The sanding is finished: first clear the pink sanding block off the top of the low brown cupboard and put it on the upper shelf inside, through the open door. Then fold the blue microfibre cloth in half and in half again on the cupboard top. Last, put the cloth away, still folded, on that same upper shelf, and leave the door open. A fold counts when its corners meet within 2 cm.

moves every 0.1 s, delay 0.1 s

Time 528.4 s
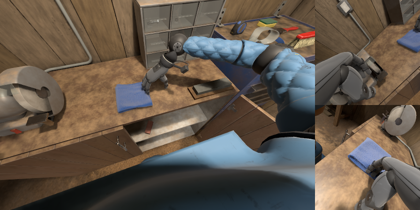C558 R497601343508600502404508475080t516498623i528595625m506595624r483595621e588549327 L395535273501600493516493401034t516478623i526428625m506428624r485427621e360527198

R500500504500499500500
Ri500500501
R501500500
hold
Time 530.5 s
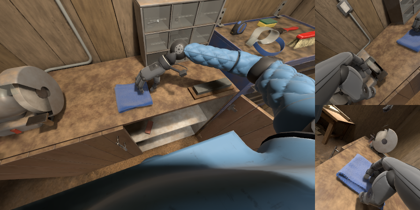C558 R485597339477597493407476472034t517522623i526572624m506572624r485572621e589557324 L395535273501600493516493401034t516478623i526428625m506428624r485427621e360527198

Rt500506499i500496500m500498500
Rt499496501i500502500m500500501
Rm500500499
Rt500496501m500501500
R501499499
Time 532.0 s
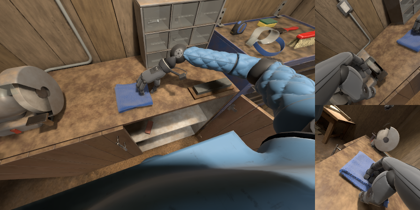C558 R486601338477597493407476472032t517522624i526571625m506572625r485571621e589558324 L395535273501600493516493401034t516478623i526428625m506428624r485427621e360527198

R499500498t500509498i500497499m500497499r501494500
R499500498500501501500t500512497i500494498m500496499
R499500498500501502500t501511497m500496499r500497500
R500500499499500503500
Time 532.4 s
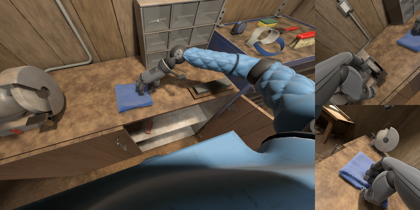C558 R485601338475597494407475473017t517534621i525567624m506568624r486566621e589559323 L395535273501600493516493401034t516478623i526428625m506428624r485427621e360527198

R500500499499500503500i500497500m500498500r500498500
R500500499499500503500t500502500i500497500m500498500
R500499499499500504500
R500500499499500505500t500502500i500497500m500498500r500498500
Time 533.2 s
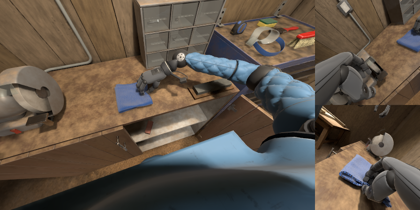C558 R483601338463592490411462474007t518539621i525562624m506563623r486561621e591564320 L395535273501600493516493401034t516478623i526428625m506428624r485427621e360527198

Rt500503499i500497499r500498500
Rt500503499
Rr500498500
Ri500497500m500498500
hold
Rt500503499
Rt500504499i500496499m500497499r500499500
Rr500498500
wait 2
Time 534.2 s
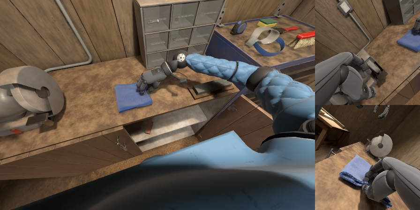C558 R483601338462592490412461474004t517540621i525560624m506561624r486558621e591564320 L395535273501600493516493401034t516478623i526428625m506428624r485427621e360527198

R501498499
R500496499
R499492499
R497488499t501504499
R494483499501500499500
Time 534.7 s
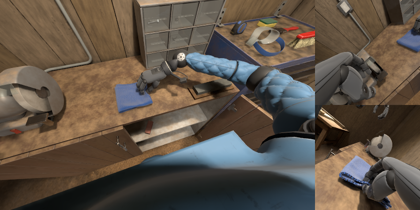C558 R483599337463592490412461474003t517540621i525560624m506561624r487557621e591563321 L395535273501600493516493401034t516478623i526428625m506428624r485427621e360527198

R492479498501499497500
R491480497501499495500m500498500r500499500
R492482498501499496500t500505499i500496499e488484510
R494487499501499497500
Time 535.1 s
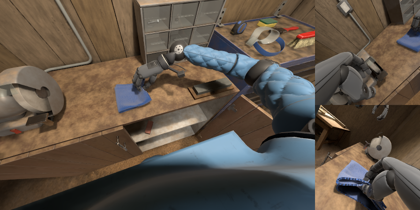C558 R479591337468594490410466472003t518541621i525560624m506560624r487557621e586557325 L395535273501600493516493401034t516478623i526428625m506428624r485427621e360527198

R497492499m500498499
R499496498t501505498i500496499m500497499r500499500
R501497499
R501498499
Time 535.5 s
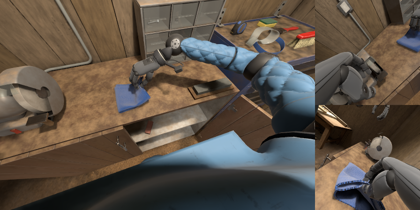C558 R478589337470595491410468471002t517541622i525559624m506559624r487556621e585555326 L395535273501600493516493401034t516478623i526428625m506428624r485427621e360527198

Rt501506498
hold
R499498500500499499500
R497497502500498499500i500496499
R494496504501496499500
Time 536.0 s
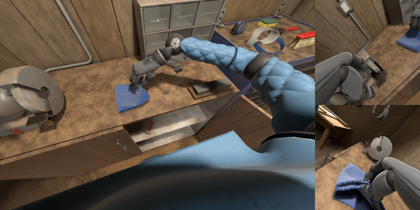C558 R477588337471595490410469470001t517541622i525559624m506559624r487555621e583555327 L395535273501600493516493401034t516478623i526428625m506428624r485427621e360527198

R492497506501494499500
R495502506500495500500r500499500
R501508505500497501500
R507512503
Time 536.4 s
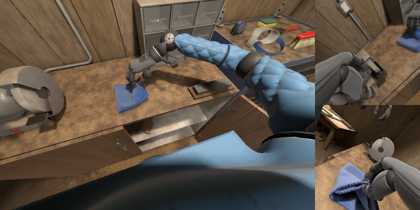C558 R475589340472595489412470464001t518541622i525559624m506559624r487555621e579556328 L395535273501600493516493401034t516478623i526428625m506428624r485427621e360527198

R509513502499500502500
R509513501
R508513500500500501500
R507511500500500501500
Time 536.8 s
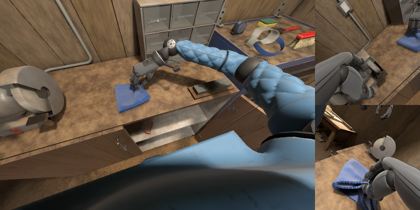C558 R478595341470595488413468464001t518541622i525559624m506559624r487555621e581560326 L395535273501600493516493401034t516478623i526428625m506428624r485427621e360527198

R506510500
R504507499500500501500
R503504499
hold
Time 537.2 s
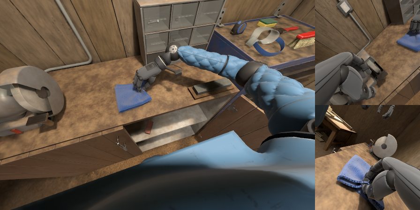C558 R480599341469594488413466464001t518541622i525559624m506559624r487555621e582563325 L395535273501600493516493401034t516478623i526428625m506428624r485427621e360527198

hold
hold
R500501502499499500500
R499501504
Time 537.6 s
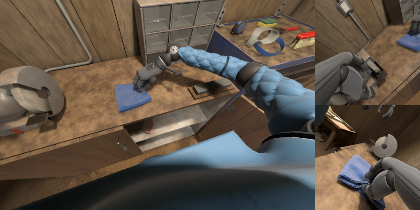C558 R480600341469594487413466463001t518541622i525559624m506559624r487555621e582563325 L395535273501600493516493401034t516478623i526428625m506428624r485427621e360527198

R499501504500499498500t500502499i500497499r500502500
R500502503502499496500t500495501i500501500m500502500r499506500
R501501502503500494500t499489502i500505501m500505501r499509500
R503500501503500493500i500504501m500504501r499507500
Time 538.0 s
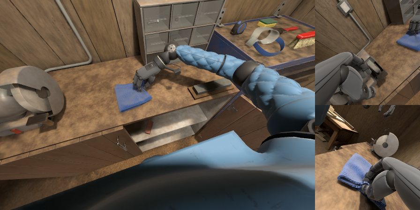C558 R479600343474596488412471462007t517537622i525560624m506561624r486559621e579561326 L395535273501600493516493401034t516478623i526428625m506428624r485427621e360527198

R503501501503500494500t499489502i501508501m500508501r499508500
R503500501503500495500t500496500i500504500m500504500r500503500e497491504
R503500501502500495500t500493500i501509500m500509500r499507500
R503500500502500496500t500499500i500504500m500503501r500501500
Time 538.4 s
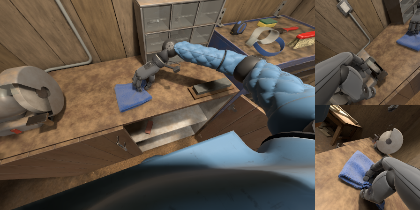C558 R481600344482598491410480461023t517528624i525567625m506568624r486566621e578557328 L395535273501600493516493401034t516478623i526428625m506428624r485427621e360527198

R503500500502500497500t500494500i501509499m500508500r499506500
R503500500501500497500t500495500i501509499m500508500r500505500
R502498500501501497500
R500493499501501498500
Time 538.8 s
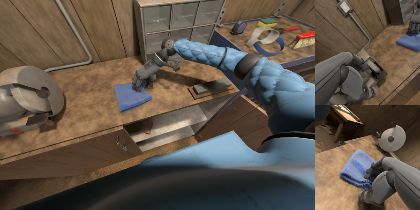C558 R482600344486599493409484461038t517522624i526576624m506576624r485573621e578556328 L395535273501600493516493401034t516478623i526428625m506428624r485427621e360527198

R497486497501501497500i500502501
R493481496502501495500i500500501m500501501
R482482490504502492500i500496501m500498501
R469487484504503491500i500495500m500496500
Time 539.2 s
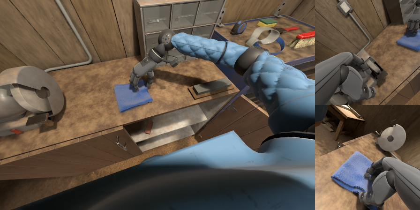C558 R478594342494600497408493463040t516521624i526577625m506577625r485573621e574550330 L395535273501600493516493401034t516478623i526428625m506428624r485427621e360527198

R463493481504504491500e460482509
R464497481504503491500
R466499482503502493500m500499500
R469502483502502495500
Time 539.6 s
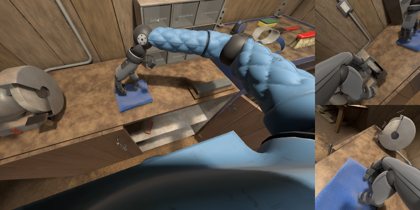C558 R462592334507600502406507467036t516521624i526573624m506574624r485573621e556544333 L395535273501600493516493401034t516478623i526428625m506428624r485427621e360527198

R473503485502501496500
R478503488502501497500
R485502492501501498500
R491501494
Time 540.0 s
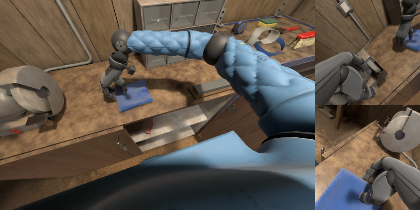C558 R452594329513599504406514469036t516521624i526573624m506573624r485573621e544543332 L395535272501600493516493401034t516478623i526428625m506428624r485427621e360527198

R497500497500500500500
hold
hold
R501498499
R502498499t500503500i500498500m500497500r500497500
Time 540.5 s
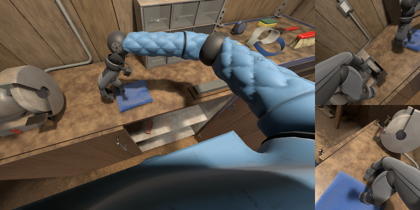C558 R451594329513599504406514469036t516521624i526573624m506573624r485573621e543543331 L395535273501600493516493401034t516478623i526428625m506428624r485427621e360527198

R506497501500500502500t500504500i500496500m500496500r500496500
R511496503499500504500t500501500i500499500m500499500e514499502
R520493506498500507500t501504499i500498500m500499500
R529491509498499509500t500501500m500499500
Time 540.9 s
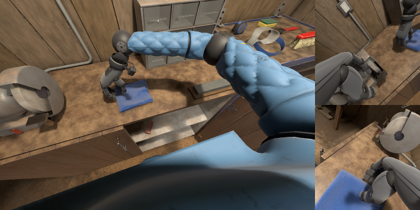C558 R455593331507600502405508469031t517524624i526571624m506571625r485569621e550544333 L395535273501600493516493401034t516478623i526428625m506428624r485427621e360527198

R536493511497499511500t500503500
R539494512495499513500t500506499i500497500m500498500
R539497513495499513500t500499500i500499500m500499500
R537500512496499512500t500498500
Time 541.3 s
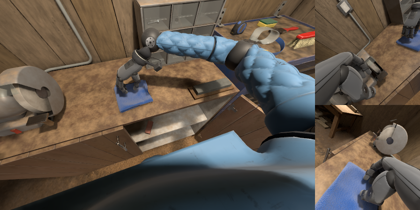C558 R470591336488599496406488467024t517528623i525568624m506569624r485569621e572551331 L395535273501600493516493401034t516478623i526428625m506428624r485427621e360527198

R534501511496499511500
R529501510496499510500e530511489
R521501507497500507500
R513500504498500504500
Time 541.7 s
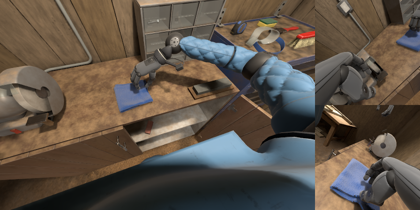C558 R482591340474596491410472468027t517525623i526569624m506569624r485569621e586555326 L395535273501600493516493401034t516478623i526428625m506428624r485427621e360527198

hold
R502499499
hold
hold
R501501501
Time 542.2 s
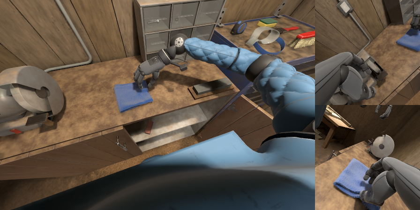C558 R484591340472596490410471468027t517525623i526569624m506569624r485569621e587556325 L395535273501600493516493401034t516478623i526428625m506428624r485427621e360527198

R501503502
R501507503500500499500
R501510505
R501512506
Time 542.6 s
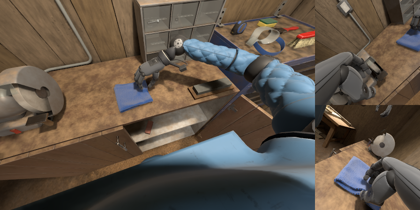C558 R484595342473596490410472468027t517525623i526569624m506569624r485569621e586557325 L395535273501600493516493401034t516478623i526428625m506428624r485427621e360527198

R501512504
R500510501501500499500
R500507500
R500504500500500500500
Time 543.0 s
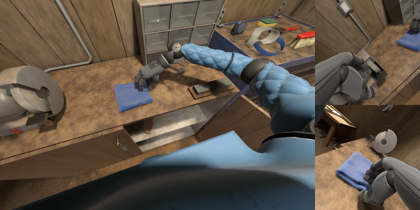C558 R484600344474596491409473467027t517525623i526569624m506569624r485569621e585560325 L395535273501600493516493401034t516478623i526428625m506428624r485427621e360527198

R500502499t500502500i500498500m500498500r500498500
R500501499500500502500t500503500i500499500m500499500r500495500
R500500499499500503500t500501500m500498500r500498500
R500500499499501503500m500500501r500496500
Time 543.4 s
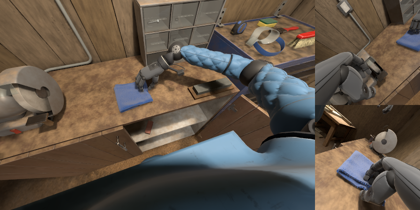C558 R483601344472595490410470468024t517527623i525568624m506567624r486566621e585561324 L395535273501600493516493401034t516478623i526428625m506428624r485427621e360527198

R499500499499500504500t501505499i500498500m500499500r500496500
R499499499499500504500t501509498i500495499m500498499
R499500498499500503500t501511498i500494499m500497499
Rr500498500
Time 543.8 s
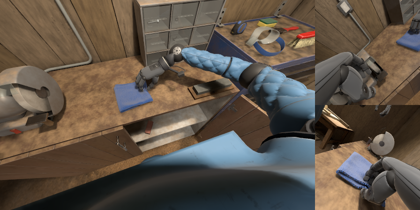C558 R482601343467594488412465468014t518534622i525564624m506565624r486563621e585563323 L395535273501600493516493401034t516478623i526428625m506428624r485427621e360527198

Rt500505499i500496499m500498500r500498500
Rt500503499m500498500r500498500
Rt500503499i500496499m500497500r500498500
Rr500498500
Rt500502500r500498500
R501497499r500498500
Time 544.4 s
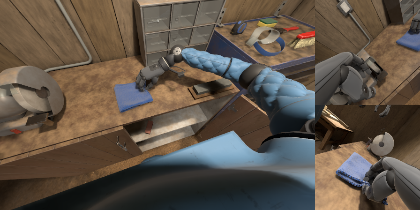C558 R482601343466593488412464468005t518539621i525560623m506562624r486560621e585563323 L395535273501600493516493401034t516478623i526428625m506428624r485427621e360527198

R500495499t500502500i500497500m500498500
R499492499r500498500
R498488499t500503499m500498499
R494482497500500498500t500504499i500496499m500497499r500498500
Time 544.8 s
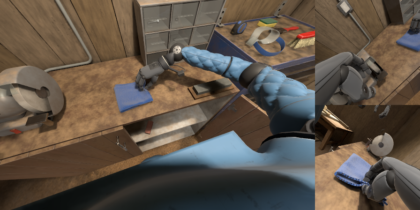C558 R482598343467594488412465468004t518539621i525559624m506560624r486558621e585562324 L395535273501600493516493401034t516478623i526428625m506428624r485427621e360527198

R489478496501499496500e489484509
R487477496502499496500e486482510
R488479495502499496500r500499500e487485508
R492484496t500504499
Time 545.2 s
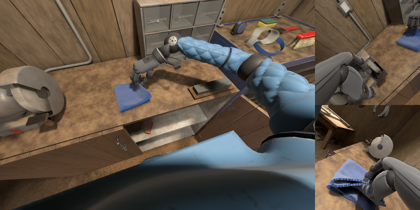C558 R477589342473596490410471467002t518540621i525559623m506559623r487557621e580555328 L395535273501600493516493401034t516478623i526428625m506428624r485427621e360527198

R495490498500499499500i500496499
R499494499500500499500
Rm500498500r500499500
R501499499t500505499
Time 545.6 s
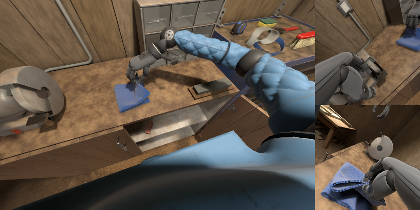C558 R475586341474596490410473466002t518540622i525559624m506558624r487556621e578554329 L395535273501600493516493401034t516478623i526428625m506428624r485427621e360527198

hold
Ri500495499r500499500
Rt501505498m500498499
Rt501506498r500499500
R498497498m500497499r500499500
R495494497
R489490495501499499500
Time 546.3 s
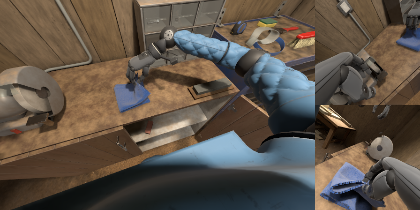C558 R474586341474596490410472466001t517540622i525558624m506557624r487554621e577553329 L395535273501600493516493401034t516478623i526428625m506428624r485427621e360527198

R484486492502499497500i500495499
R479483490502499497500
R476482489502499497500r500499500
R474484489501499497500i500495498e472484506
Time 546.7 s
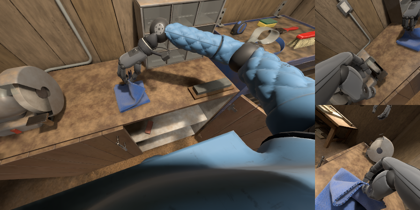C558 R465579337479597492410478464001t517540622i524558624m506557624r487554621e568548332 L395535273501600493516493401034t516478623i526428625m506428624r485427621e360527198

R473486489501499497500t501507498
R472488489502499497500
R472491489502498497500
R483497493501498498500
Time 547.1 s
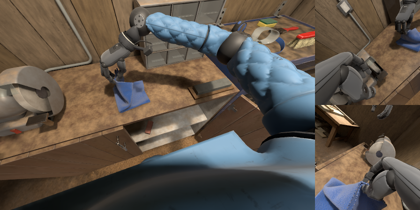C558 R452575333484599493409483461001t517540622i524558624m506557624r487553621e554542333 L395535273501600493516493401034t516478623i526428625m506428624r485427621e360527198

R498504499
R513509506500500502500
R523512510499499503500
R526514511499500504500
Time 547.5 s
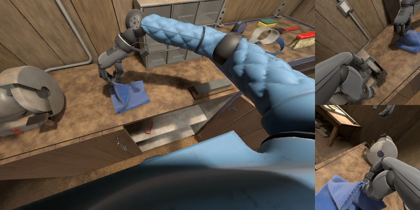C558 R455579335483598493410482460001t518540622i524558624m506557624r487553621e557546333 L395535273501600493516493401034t516478623i526428625m506428624r485427621e360527198

R525514510499500504500
R523515509498500503500e520512497
R521515508498500503500
R520515508499500503500
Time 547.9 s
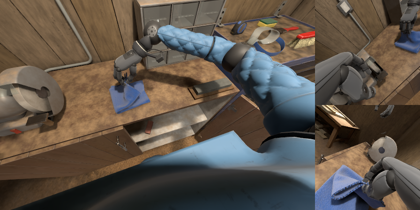C558 R465586339478597491411476461001t518540622i524558624m506557624r487553621e567552331 L395535273501600493516493401034t516478623i526428625m506428624r485427621e360527198

R519515508499500503500
R518515507499500502500
R516513506499500502500
R512509504499500502500
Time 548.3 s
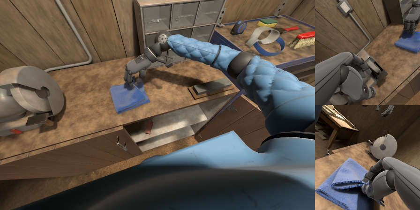C558 R472592343474596489412472461001t518540622i524558624m506557624r487553621e574557329 L395535273501600493516493401034t516478623i526428625m506428624r485427621e360527198

R508506502
R505502501
hold
hold
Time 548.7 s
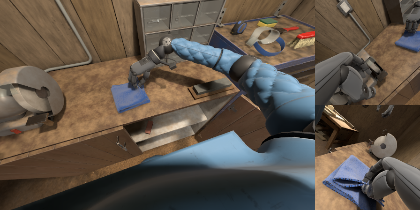C558 R474594343473596489412471462001t518540622i524558624m506557624r487553621e575559328 L395535273501600493516493401034t516478623i526428625m506428624r485427621e360527198

hold
R502500500
R503501500500500501500
R506502501
R508503502500500501500
R509504503
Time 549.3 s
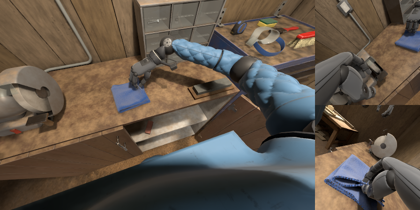C558 R476596344473595488413470462001t518540622i524558624m506557624r487553621e577560327 L395535273501600493516493401034t516478623i526428625m506428624r485427621e360527198

R509505503499501501500
R507504502
R504501500
R502499499
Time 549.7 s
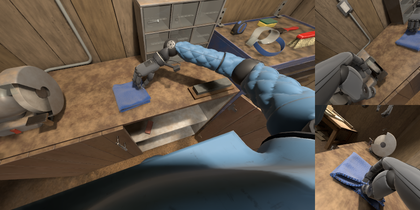C558 R479598345471595488413469463001t518540622i524558624m506557624r487553621e579561326 L395535273501600493516493401034t516478623i526428625m506428624r485427621e360527198

R501499499
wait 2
R502500500
R502502500
R503502501
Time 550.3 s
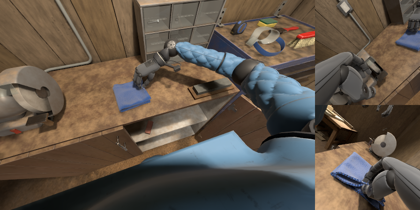C558 R479598345472595488413469463001t518540622i524558624m506557624r487553621e579561326 L395535273501600493516493401034t516478623i526428625m506428624r485427621e360527198

R503502501
R502501500502500496500t500503499i500496499m500499500r500502500e497493503
R502499500503500493500t500497500i500501500m500502500r499506500
R502498500t499490501i501506500m500506500r499511500
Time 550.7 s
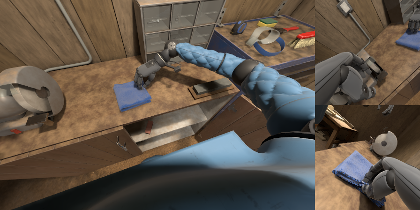C558 R480599346475596489412473462002t517540622i525558624m506558624r487554621e578559327 L395535273501600493516493401034t516478623i526428625m506428624r485427621e360527198

R503500500t499493501i500503500m500504500r499507500
R504500500t500489501i501509500m500509501r499509500
R504499500t500496501i500505501m500506501r500503500
R504499500t500492500i501510500m500511500r499507500
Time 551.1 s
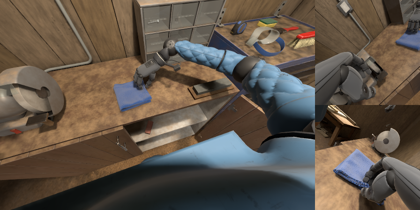C558 R481600346477597490411475462018t517530623i525565624m506565624r486564621e579559327 L395535273501600493516493401034t516478623i526428625m506428624r485427621e360527198

R504500501t500498500i501505500m500505500r500502500
R504500501t500493500i501510500m500510500r499507500
R503499500i501508500m500504500
R502496500501500498500i501506500m500501500
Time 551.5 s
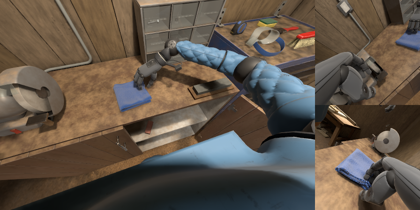C558 R482600347477597490411475462033t517524624i526574625m506574624r485570621e579559327 L395535273501600493516493401034t516478623i526428625m506428624r485427621e360527198

R501491499502500496500i500499500
R498484497504500493500i500496500
R493480495505500489500
R479482488505499488500
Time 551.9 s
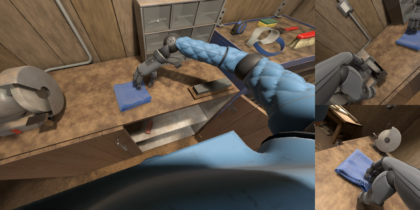C558 R482596347486599494409485461036t517521624i526574624m506573624r485573621e576553329 L395535273501600493516493401034t516478623i526428625m506428624r485427621e360527198

R467488481505499489500e462479511
R462494478504500490500e458482508
R463497478504500492500e456487505
R465500479503499493500
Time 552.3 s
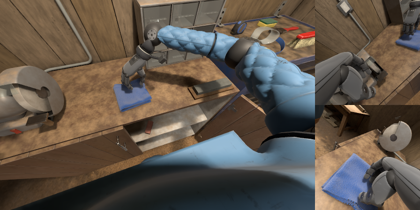C558 R468592339503600501408503460036t517521624i526573624m506573624r485573621e559545333 L395535273501600493516493401034t516478623i526428625m506428624r485427621e360527198

R468502481503499495500
R472503483502499496500
R477503486502499497500
R484503490
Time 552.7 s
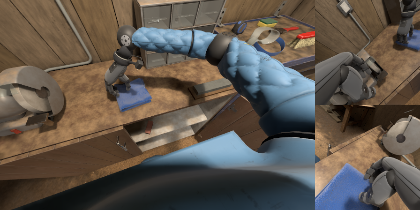C558 R454593332511599504410512459036t517521624i526573624m506573624r485573621e544543332 L395535273501600493516493401034t516478623i526428625m506428624r485427621e360527198

R491501493501500499500
R497500496
hold
R501498500
